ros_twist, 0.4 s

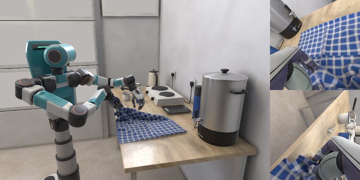R 275 320 960, 57 17 -80, -59 76 -26, 0, tips 17 42 123, 22 52 120, 4 48 123, -12 48 120, -28 50 106. L 379 417 982, -11 2 -99, -99 4 11, 33, tips 15 -23 122, 20 -71 123, 4 -72 123, -13 -69 120, -29 -72 108. Camera 1087 -608 1478, -56 78 -28, 82 57 -2

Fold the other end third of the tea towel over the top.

right_twist: {linear: {x: -0.006, y: -0.034, z: 0.060}, angular: {x: -0.14, y: 0.35, z: 0.06}}
right_gripper: {position: 0.001}
right_thumb: {thumb_x: 0.000, thumb_y: 0.000, thumb_z: 0.000}
right_index: {index_x: 0.000, index_y: 0.000, index_z: 0.000}
right_middle: {middle_x: 0.000, middle_y: 0.000, middle_z: 0.000}
right_ring: {ring_x: 0.000, ring_y: 0.000, ring_z: 0.000}
right_little: {little_x: 0.000, little_y: 0.000, little_z: 0.000}
left_twist: {linear: {x: -0.027, y: 0.072, z: 0.026}, angular: {x: 0.10, y: -0.48, z: -0.44}}
left_gripper: {position: 0.035}
left_thumb: {thumb_x: 0.002, thumb_y: -0.003, thumb_z: 0.000}
left_index: {index_x: 0.000, index_y: 0.000, index_z: 0.000}
left_middle: {middle_x: -0.001, middle_y: 0.003, middle_z: -0.001}
left_ring: {ring_x: 0.001, ring_y: -0.004, ring_z: -0.001}
left_little: {little_x: 0.003, little_y: -0.005, little_z: -0.002}
